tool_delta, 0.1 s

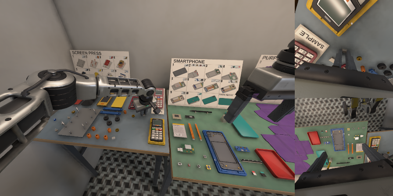R 269 189 171, 0 100 0, -100 0 -3, 110. L -23 422 408, -10 97 22, -89 0 -45, 12. Base. Camera 439, 0 60 80, 100 0 0

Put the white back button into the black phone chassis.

R500500500 L498499483500500500495 B500500500
